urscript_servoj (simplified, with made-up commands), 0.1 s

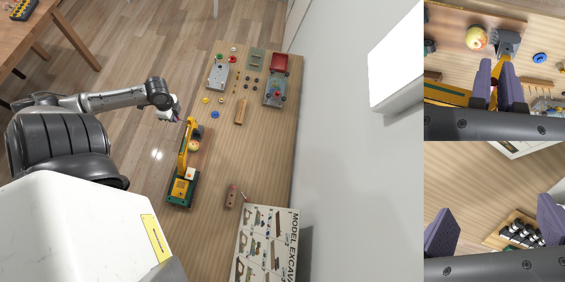R joints -57 2 0 142 0 -86 1, 60 -239 210, -2 -1 -100, 2 -100 1, 94. L joints -41 47 18 122 51 -78 -33, 233 456 234, 9 -9 -99, 69 73 0, 12. Torso joints 614. Base. Head 61 69. Camera 187 49 937, 18 31 -93, 87 -49 0
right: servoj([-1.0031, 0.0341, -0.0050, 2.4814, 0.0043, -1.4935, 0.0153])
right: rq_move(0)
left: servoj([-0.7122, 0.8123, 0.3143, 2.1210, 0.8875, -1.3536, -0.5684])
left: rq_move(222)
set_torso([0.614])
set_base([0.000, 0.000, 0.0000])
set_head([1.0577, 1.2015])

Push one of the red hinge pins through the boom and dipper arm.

left: servoj([-0.6992, 0.8144, 0.3021, 2.1219, 0.8837, -1.3588, -0.5591])
left: rq_move(240)
set_head([1.0554, 1.2012])
